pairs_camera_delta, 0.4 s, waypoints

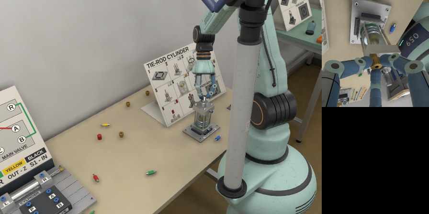R 178 -50 1303, 1 99 15, 47 13 -88, 16, tips 0 -14 145, 15 8 147, -14 9 147. Base. Camera 916, 0 -79 -61

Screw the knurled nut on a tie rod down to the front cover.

position x=+0 y=-13 z=-2 rotation rx=+0.0 ry=-0.2 rz=-0.1 grip=+7 thumb thumb_x=+0 thumb_y=-3 thumb_z=+0 index index_x=+3 index_y=+1 index_z=+0 middle middle_x=-3 middle_y=+2 middle_z=+0
